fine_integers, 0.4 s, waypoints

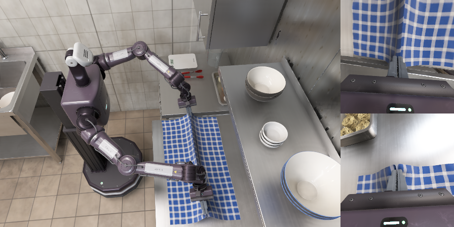R 641 -627 931, 15 -69 -71, -98 0 -21, 2. L 641 -26 932, 19 -27 -94, -98 0 -20, 1. Camera 463 -913 2172, 3 59 -81, 100 -8 -2
64116,-62686,93110,17572,-19073,9244,199,64072,-2629,93159,21238,-21831,5166,147

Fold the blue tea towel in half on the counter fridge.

64034,-62923,93610,17434,-19191,9489,0,64198,-2451,93574,21252,-21915,5397,0
